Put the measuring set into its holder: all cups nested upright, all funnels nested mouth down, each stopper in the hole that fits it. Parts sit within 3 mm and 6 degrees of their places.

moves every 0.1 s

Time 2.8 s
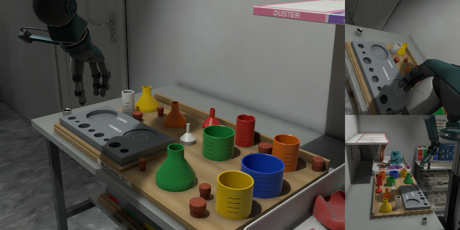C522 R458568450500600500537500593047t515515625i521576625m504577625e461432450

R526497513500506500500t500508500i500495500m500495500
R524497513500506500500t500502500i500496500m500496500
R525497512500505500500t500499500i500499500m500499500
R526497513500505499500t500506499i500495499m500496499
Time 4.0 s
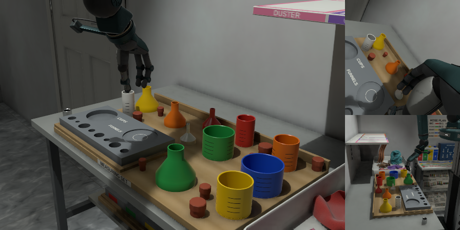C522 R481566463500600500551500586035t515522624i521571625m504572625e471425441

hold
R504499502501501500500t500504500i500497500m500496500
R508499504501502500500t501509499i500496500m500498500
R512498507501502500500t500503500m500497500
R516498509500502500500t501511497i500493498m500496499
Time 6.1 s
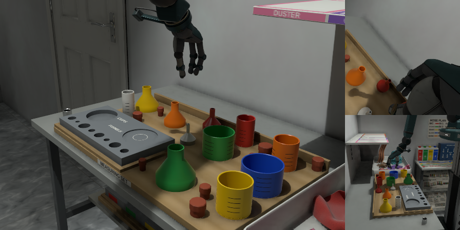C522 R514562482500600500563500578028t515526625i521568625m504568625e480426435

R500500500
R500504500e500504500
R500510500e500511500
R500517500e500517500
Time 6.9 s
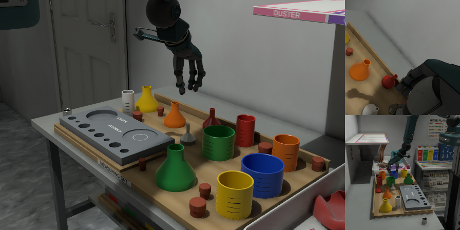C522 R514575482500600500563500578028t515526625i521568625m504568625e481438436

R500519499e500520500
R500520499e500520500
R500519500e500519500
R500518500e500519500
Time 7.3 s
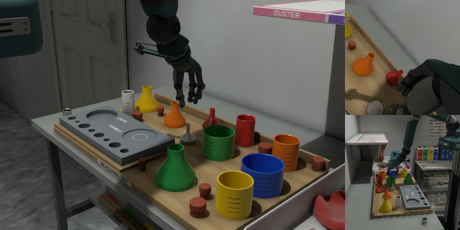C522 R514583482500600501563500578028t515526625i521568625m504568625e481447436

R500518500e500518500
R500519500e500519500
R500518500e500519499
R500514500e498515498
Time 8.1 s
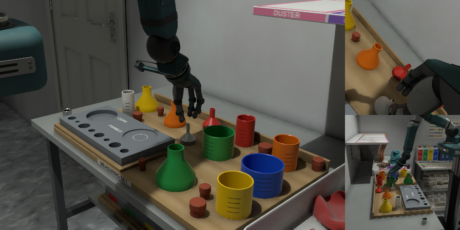C522 R514593482500600501563500578028t515526625i521568625m504568625e480457436

hold
R500501500
R500502499
R500504499
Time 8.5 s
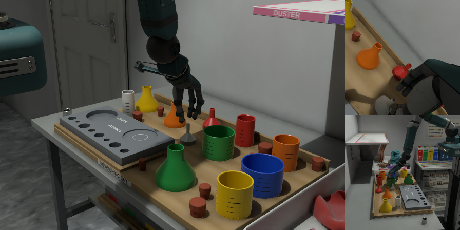C522 R514594482500600500563500578028t515526625i521568625m504568625e481457436

R500505500
R500506501
R500507500
R501509500
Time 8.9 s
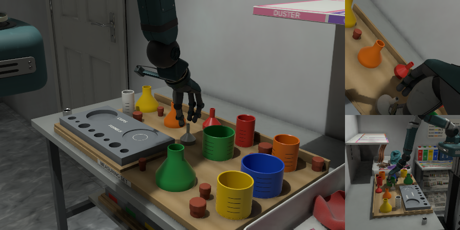C522 R514596482500600500563500578028t515526625i521568625m504568625e481459436

R501509501
R501508501
R500508500
R500506500
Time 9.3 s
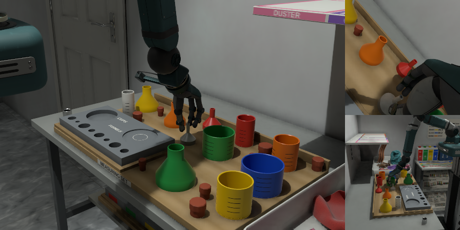C522 R514600482500600500563500578028t515526625i521568625m504568625e482463438

R501504500
R500503500
hold
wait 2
Rt500506500i500495500m500495500
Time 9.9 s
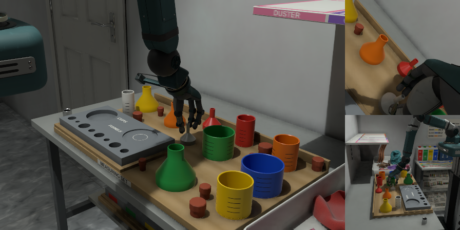C522 R514601482500600501563500578028t515526625i521568625m504568625e482464438

hold
Rt500506500i500495500m500495500
Rt500505500i500495500m500495500
Rt500505500i500495500m500495500
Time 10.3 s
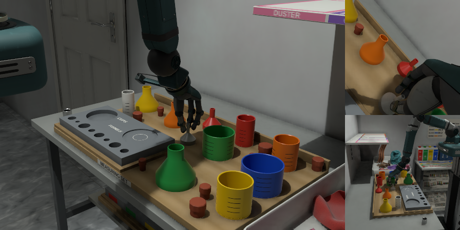C522 R514601482500600501563500578016t515532625i521563625m504563625e482464438

Rt500505500i500495500m500495500
Rt500505500i500495500m500495500
Rt500505500i500495500m500495500
Rt500505500i500494500m500494500
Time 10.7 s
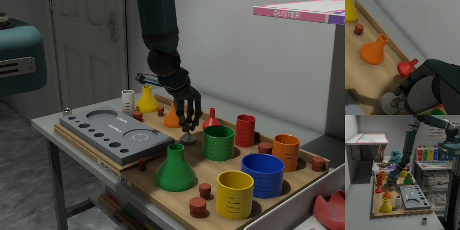C522 R514601482500600501563500578003t515538625i521556626m504556626e482464438

Rt500502499i500497499m500499499
Rt500505498m500499499
Rt501509496i499496498m500498498
hold
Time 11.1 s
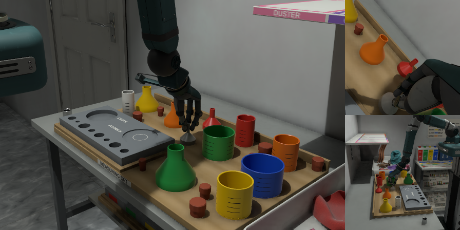C522 R514601482500600500563500578000t515540624i521554625m504556626e482464438

Rm500496498
Rt500505499i500497499
Rt499503499i500498499
hold
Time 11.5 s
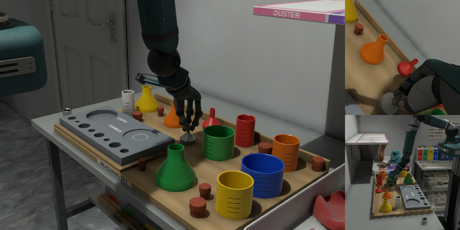C522 R514601482500600501563500578000t516540624i521553625m504555625e482464438

R500498500t499504499m501497499
R500495499499500500500
R500491499
R500488499
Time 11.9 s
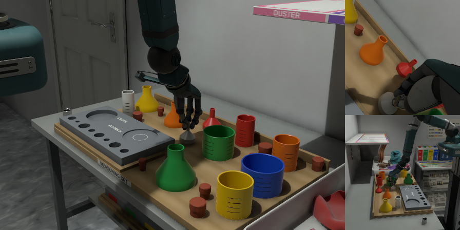C522 R514599482500600500563500578000t515540624i521553625m504555626e482462437

R500484500500500500500
R500481500
R497480501500499500500
R490483499
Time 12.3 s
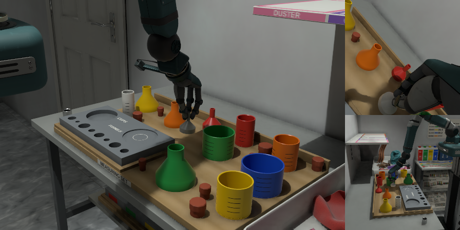C522 R513591482500600500562500578000t515540624i521553625m504555626e480455435

R484489498500498500500
R480495497500497500500
R478498496500497500500
R478500495499497500500
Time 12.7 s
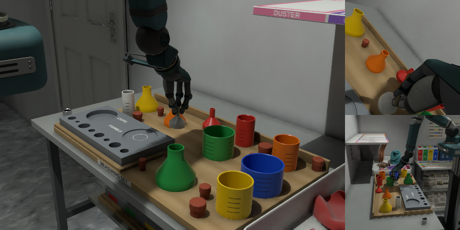C522 R507588481500600500560500580000t515540624i521553625m504555626e476451435

R478500496499496500500
R478500497500496500500
R478500497500497500500
R478500497500497500500
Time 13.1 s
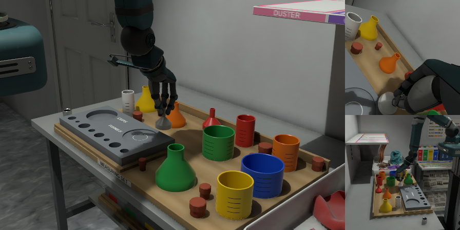C522 R496588479500600500554500584000t515540624i521553625m504555626e472449437

R478500497500496500500
R478500497500496500500
R479501497500496500500
R480503497500496500500t498505498i500499500m500496498
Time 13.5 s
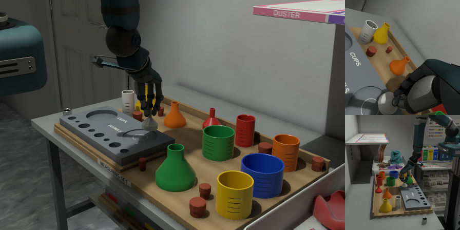C522 R487588477500600500549500587000t515540624i521553625m504555626e469448438

R484505497500497501500
R489509499
R494510499500499501500
R497508500
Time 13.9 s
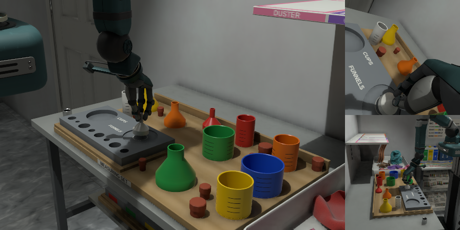C522 R482592476500600500547500588000t515540624i521553625m504555625e467451441

R499505500
hold
hold
R500500500t499505498i500498499
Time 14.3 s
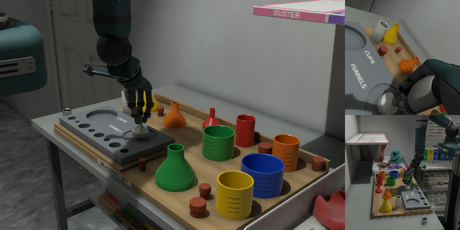C522 R482593476500600500547500588000t515540624i521553625m504555625e467452442

hold
Rt499506498
R500501500
R501502500m500495498
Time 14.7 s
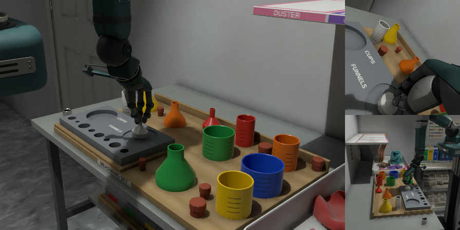C522 R482593476500600500547500588000t515540624i521553625m504555625e467453442

R501503500
R500503500
R500502500
Rt499506498
Ri500498499
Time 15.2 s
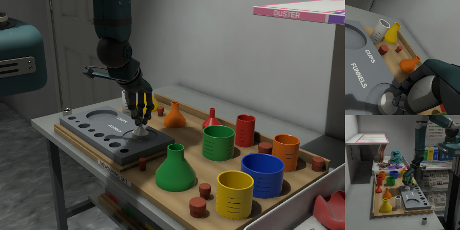C522 R482594476500600500547500588000t515540624i521553625m504555625e468454442

R500500500
hold
hold
Rt499503499i500499500m500498499
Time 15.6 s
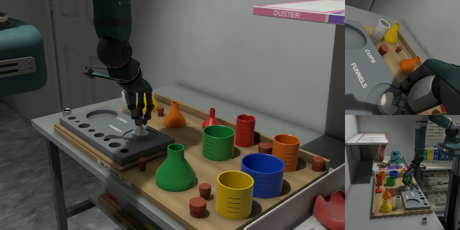C522 R482594476500600500547500588000t515540624i521552624m504555625e468454442

Rt500499500i500501500m500499500
Rt500498500i500502500m500502500
Rt500496500i500504500m500504500
Rt500489500i500512500m500511499
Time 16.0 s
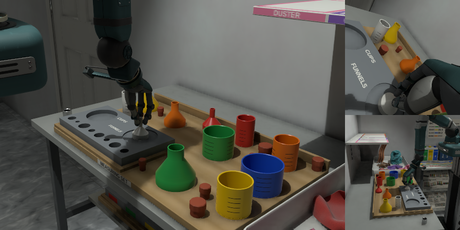C522 R482594476500600500547500588003t515538624i521554625m503557626e468454442

Rt500485500i500517500m501516499
Ri500513501m501511500
hold
hold
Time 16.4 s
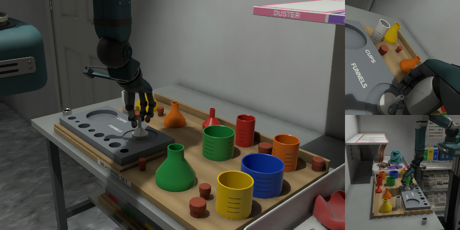C522 R482594476500600500547500588031t515525624i521570625m504571625e468454442

hold
R500498500
R500494500
R500490499
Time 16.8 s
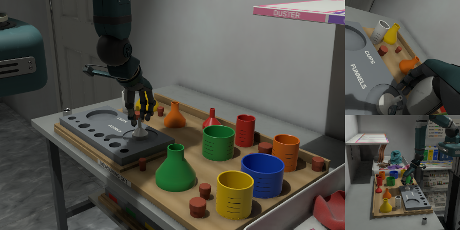C522 R482593476500600500547500588033t515523624i522571626m504571625e467453442

R500487499
R500488500
R500490500
R500494500500500500500
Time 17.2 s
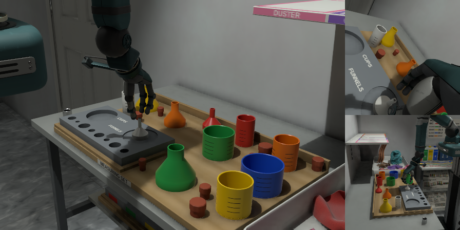C522 R482588476500600500547500588033t515523624i522571626m504571625e466448440

hold
hold
hold
R504500502
R508500505500501500500
